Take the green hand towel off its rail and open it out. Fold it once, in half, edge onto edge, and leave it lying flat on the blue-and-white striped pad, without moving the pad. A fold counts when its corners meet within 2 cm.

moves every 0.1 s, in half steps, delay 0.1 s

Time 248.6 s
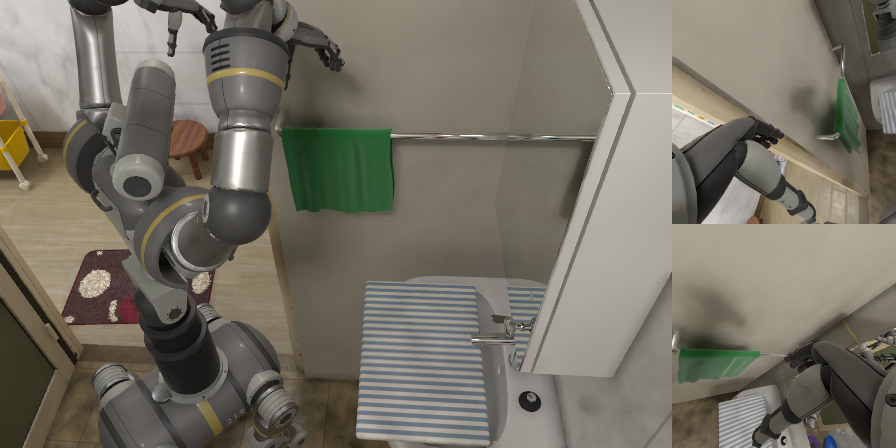C546 R482635471500600500577500564081t513490603i518589604m503590605r489590602l476588586e460641394 L423643515500600500424500436081t513510603i518411604m503411605r489410602l476412586e362634557

hold
R501502498t500503501i500497501m500496500r500496500l500497501 L498502499496502501500t500497501i500503501m500504500r500504500l500503502
R503508497501502502500t500507501i500493501m500493500r500493500l500495503 L498504499491506502500t500493501i500507501m500507500r500507500l500505503
R506516495505502506500t500510501i500490501m500490500r500490500l500493504 L494508498483510501500t500490501i500510501m500510500r500510500l500507504
R509522492506504508500t500511500i500489500m500489500r500490500l500494503 L491512495473516500500t500489500i500511500m500511500r500511500l500508504
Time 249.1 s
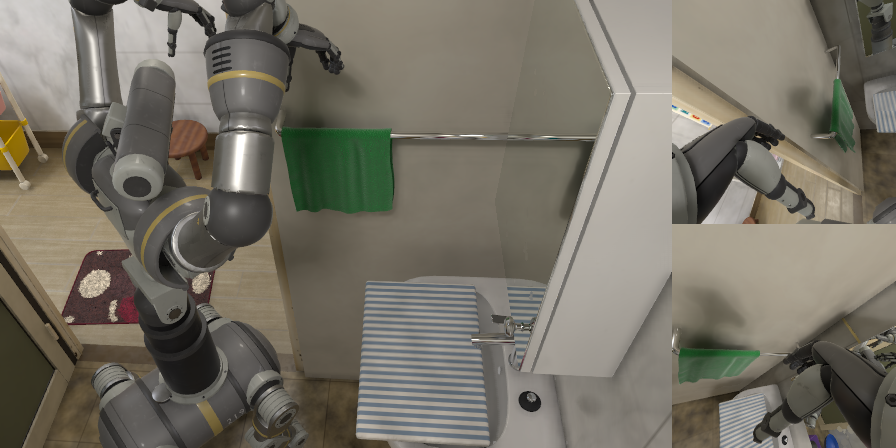C546 R482637470499600501577500564077t513494604i518584606m503585605r490585602l476584588e460642393 L423643515499600495422496438077t513506605i518416606m503416605r490415602l476416588e362635558

R510530488509506511500t500511500i500490500m500489500r500489500l501494503 L486512498462522502500t500489500i500510500m500511500r500511500l500509503
R512538487511508513500t500511500i500490500m500489500r500489500l501493502 L480510503455524504500t500489500i500510500m500511500r500511500l500510502
R515544485515508515500t500506500i500497500m500498500r500494500l500492502 L474510509450524506500t500493500i500503500m500502500r500506500l500506501
R518548482516510517500t501520498i500490499m500495499r500495500l500493501 L471508514446522505500t501479497i500510499m500506499r500505500l500504500
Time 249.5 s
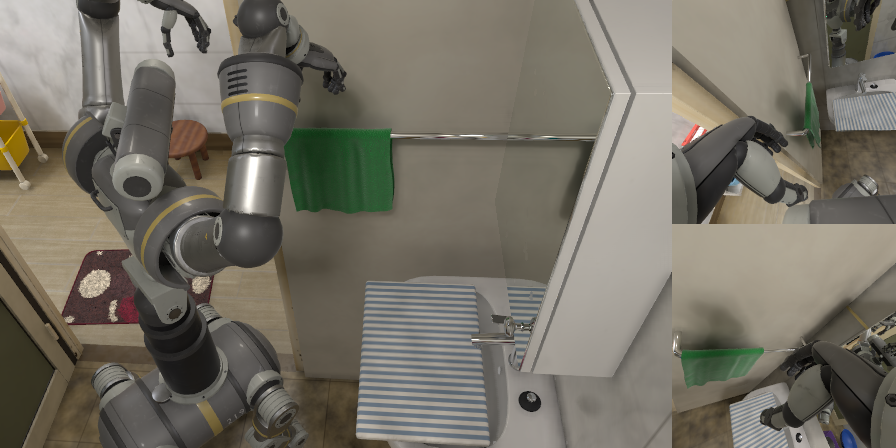C546 R484644468491599509580502560051t513508605i518571606m503571605r490571602l477575592e463647388 L419645514494594467413479455051t513492605i518429606m503429605r490429602l477428592e360643568

R518552482515510519500t500502500i500499500m500498500r500499500l499501499 L469508520446518505500t500499500i500501500m500502500r500501500e468566553
R518554482515512519500t500506500i500496500m500497500r500498500l499500499 L468510526446516507500t500494500i500504500m500503500r500502500e461568547
R518556480517512520500t499493500i500502500m500498500l499501498 L468514530445514509500t499507501i500498500
R520560481519512522500t500496500m500499500l499501499 L472518533443512511500t500504500m500501500
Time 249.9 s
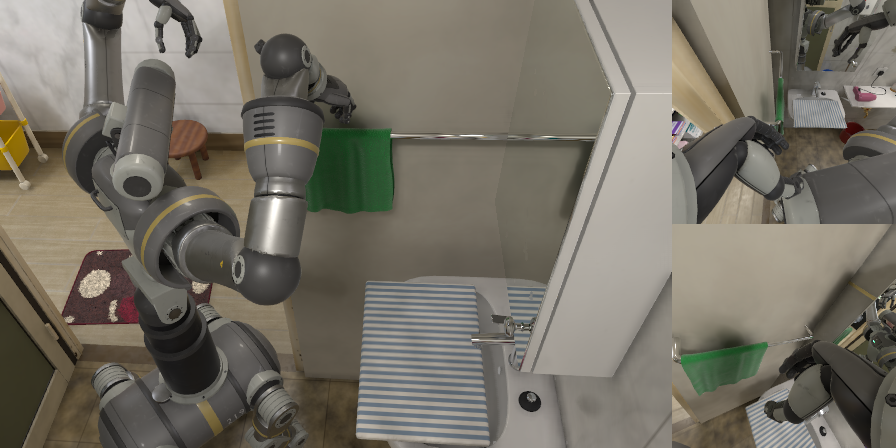C546 R487655464479595522584506554040t513515604i518567605m503569605r490569602l477568593e469659381 L412647517483573434410461479039t513484604i518433605m503432605r490432602l477430592e354657579

R520566481520514524500i500501500l501498499 L475526535444510513500i500499500
R520568481521516527500l500501499 L479536538446506516500
R522572481523516529500 L483548539446504520500t500501500
R521576483524516532500 L491562539446502522500
